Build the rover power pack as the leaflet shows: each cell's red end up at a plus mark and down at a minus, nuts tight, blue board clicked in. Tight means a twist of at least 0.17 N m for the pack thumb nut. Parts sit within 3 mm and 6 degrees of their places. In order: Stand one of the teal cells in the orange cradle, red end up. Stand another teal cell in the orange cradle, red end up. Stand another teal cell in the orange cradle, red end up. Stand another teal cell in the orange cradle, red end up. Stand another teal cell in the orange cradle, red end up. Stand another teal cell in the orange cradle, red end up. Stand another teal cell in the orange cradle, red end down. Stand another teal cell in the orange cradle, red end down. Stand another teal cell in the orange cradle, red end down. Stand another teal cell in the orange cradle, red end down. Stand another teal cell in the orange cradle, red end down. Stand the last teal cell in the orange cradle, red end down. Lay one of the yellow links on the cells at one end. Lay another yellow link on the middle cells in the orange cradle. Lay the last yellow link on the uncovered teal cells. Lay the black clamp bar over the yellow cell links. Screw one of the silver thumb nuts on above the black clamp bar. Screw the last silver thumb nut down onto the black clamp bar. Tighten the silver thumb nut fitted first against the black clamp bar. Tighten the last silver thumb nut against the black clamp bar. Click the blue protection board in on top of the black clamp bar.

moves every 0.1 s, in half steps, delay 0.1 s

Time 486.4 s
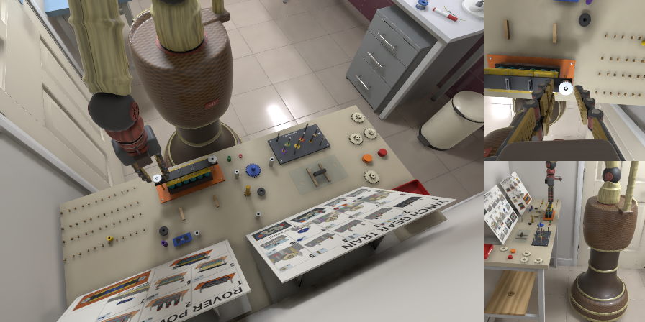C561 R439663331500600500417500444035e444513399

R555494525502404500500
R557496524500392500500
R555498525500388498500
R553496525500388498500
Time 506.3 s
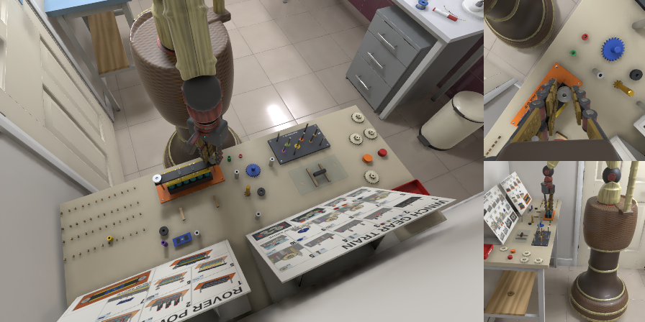C561 R478670346500600500580500440023e462513403

R494496501500602500500
R494496503500602500500
R492496503500602502500
R491496505502602502500
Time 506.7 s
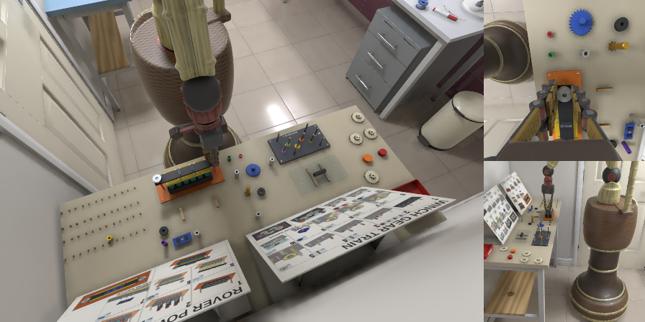C561 R478670346501600499520499402023e461513404

R493496505502602500500
R493496507502596500500
R497496508500562502500
hold
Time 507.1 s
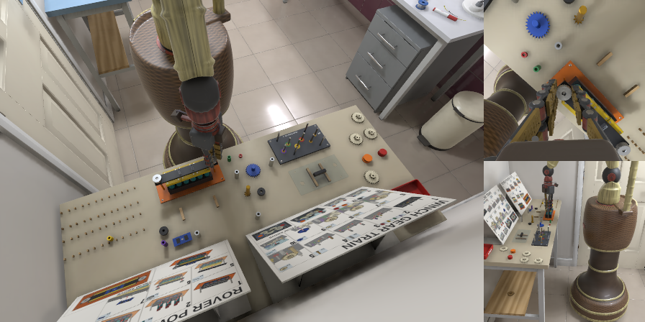C561 R477670346501600500454500411023e461513404

R499496506502506500500
hold
hold
hold
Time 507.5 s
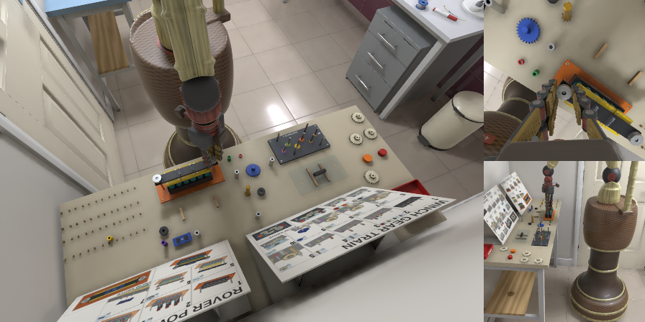C561 R477670346500600500450500413023e461513403

R499496506502546500500
R499496506500592500500
R499496506500614500500
R499494506500616500500
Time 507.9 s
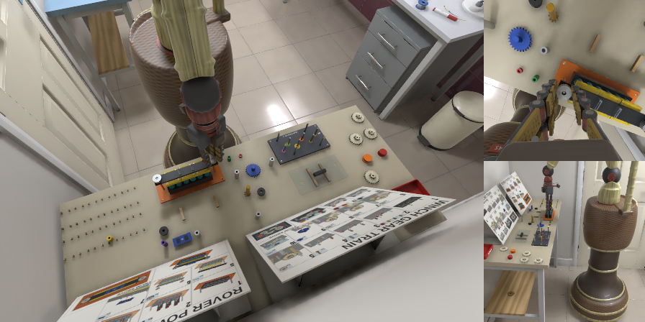C561 R477670346500600500426500432023e461513403

R500494502500616500500
R500494502500608500500
R498496500500570500500
R497496504500528500500
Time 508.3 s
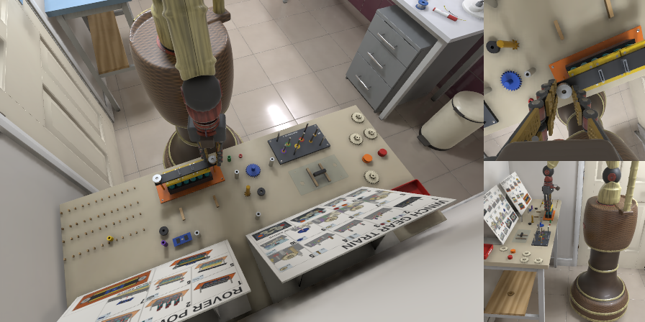C561 R478670346500600500401500513023e462513403

R497496504500506500500
hold
R497496504500508500500
R497496504500546500500
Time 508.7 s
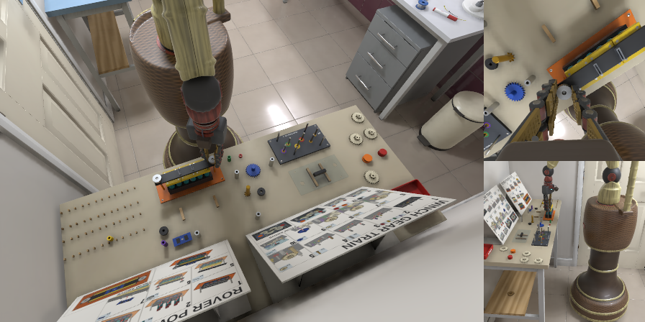C561 R478670346500600500402500519023e462513403

R497496504500588500500
R497496504500610500500
R496496503500616500500
R497496506500614500500
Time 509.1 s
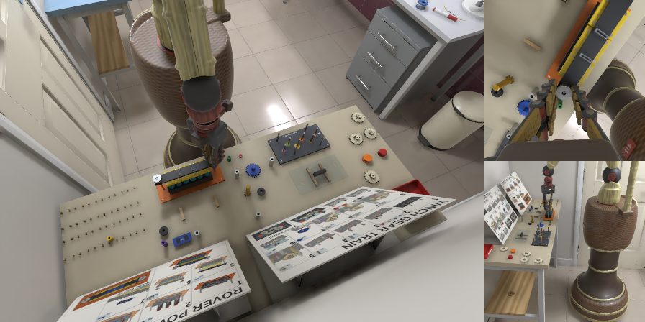C561 R478670346500600500423500564024e461513404

R497496506502608500500
R499496506502570500500
R497496506500528500500
R497496506500506500500
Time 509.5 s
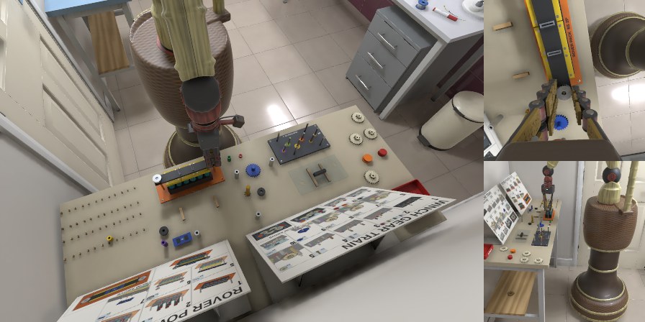C561 R478670346500600500484500599023e461513404

hold
hold
R497496506502546502500
R497496506502592500500
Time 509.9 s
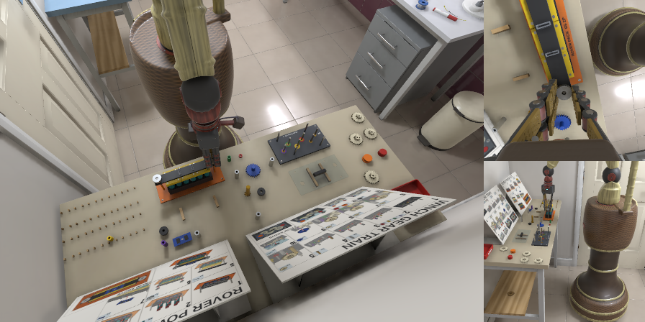C561 R478670346500600500487500599023e461513404

R497496506500616500500
R497496506500616500500
R497496506502616500500
R497496506502610500500
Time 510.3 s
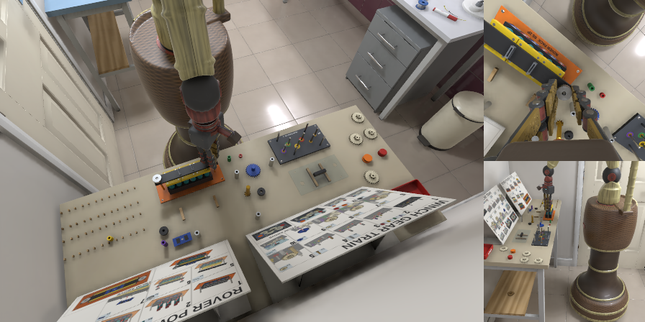C561 R478670346500600499554500584024e461513404

R497496504500572500500
hold
R497496506
hold
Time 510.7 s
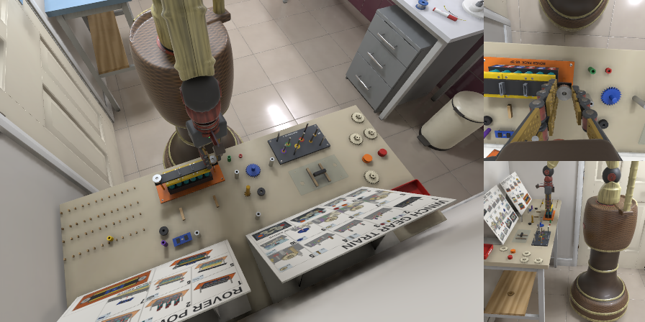C561 R478670346500600499589500546023e461513404

R500496502500500500500
hold
hold
hold
R498496502500500500510
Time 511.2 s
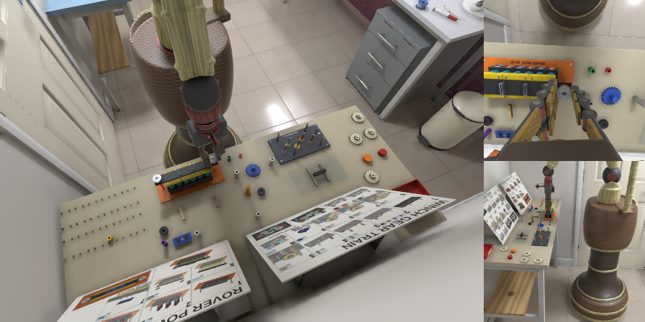C561 R478670346500600499589500546023e461513404

R498496502500500500509
hold
hold
hold
hold
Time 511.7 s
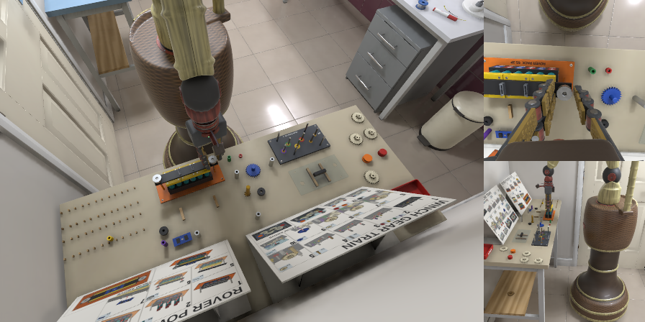C561 R477669346500600499589500546032e461513404

R500498502500496500500
R499498504502464500500
R499496506502420502500
R499496504500392500500
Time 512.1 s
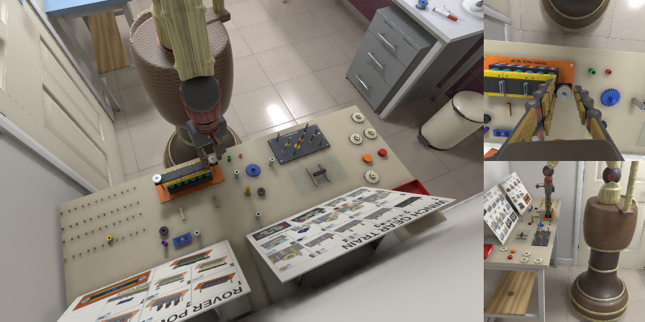C561 R477670346500600500579500561032e462513403

R499496504500384500500
R498496502500384500500
R498496502500384500500
R498498502500384500500
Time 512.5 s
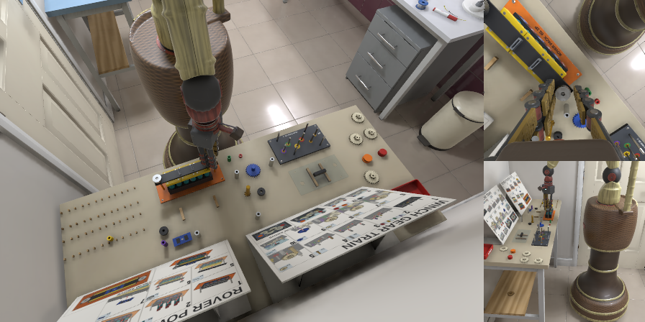C561 R477669346500600500519500598032e462513404

R500498502500384500500
R500498502500384500500
R500496502500384500500
R498496502500386500500
